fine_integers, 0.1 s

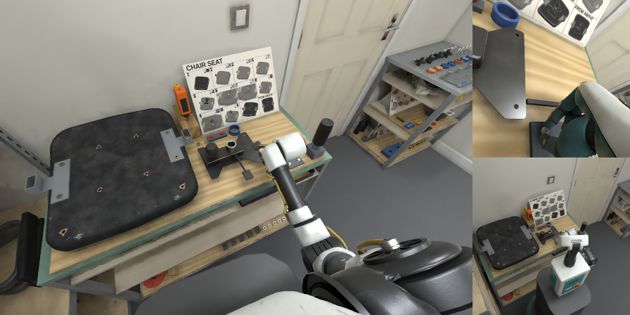R 493 -354 40, 0 -1 -100, 91 -41 1, 0, tips 15 35 124, 16 56 126, 6 44 69, -10 41 61, -22 40 55. Base. Head -20 50. Camera 72 -31 677, 59 -22 -78, -34 -94 0
49324,-35393,3997,26288,17061,-26,0,1460,3484,12391,1605,5584,12578,637,4370,6897,-971,4104,6106,-2152,4009,5550,0,0,0,-3480,8734

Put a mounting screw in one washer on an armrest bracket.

49315,-35348,4003,26294,17066,-18,14,1510,3584,12341,1605,5384,12528,632,4363,6926,-977,4068,6163,-2120,3959,5587,-2,0,0,-3474,8734
